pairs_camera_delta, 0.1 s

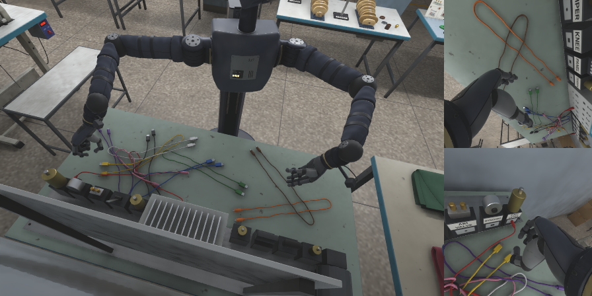R -527 26 859, 6 73 68, -87 37 -33, 10, tips 17 29 106, 17 65 108, 6 43 74, -10 40 66, -21 39 59. L 258 112 803, -96 17 24, -29 -55 -79, 96, tips 15 12 123, 21 -106 124, 4 -106 125, -13 -107 122, -28 -104 102. Base. Camera 862, 5 -57 -82

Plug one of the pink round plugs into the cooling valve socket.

R: position x=+30 y=+12 z=+0 rotation rx=+1.7 ry=-4.5 rz=-4.1 grip=+1 thumb thumb_x=+0 thumb_y=+0 thumb_z=+0 index index_x=+0 index_y=+0 index_z=+0 middle middle_x=+0 middle_y=+0 middle_z=-1 ring ring_x=+0 ring_y=+0 ring_z=+0 little little_x=-1 little_y=+1 little_z=-1 | L: position x=+0 y=+0 z=+0 thumb thumb_x=+0 thumb_y=+0 thumb_z=+0 middle middle_x=+0 middle_y=+0 middle_z=+0 | base forward=+0 left=+0 turn_left=+0.0
